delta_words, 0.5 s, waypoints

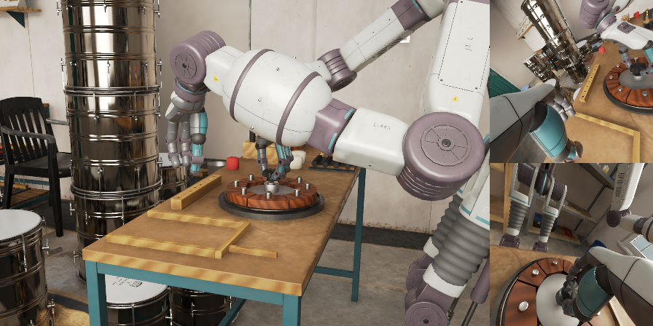R 73 298 1239, 0 100 0, 61 0 -79, 37, tips 21 30 153, 34 87 154, 8 88 154. L -122 225 1004, 0 100 0, 49 0 -87, 57, tips 21 -19 153, 34 -96 155, 9 -97 155. Camera 390, 0 22 98, 100 -1 0

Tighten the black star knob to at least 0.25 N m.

R down 2 cw 33 close 15t502518496i499490498m500489497 L left 1 tipaway 0 close 1t500501500i500500500m500500500
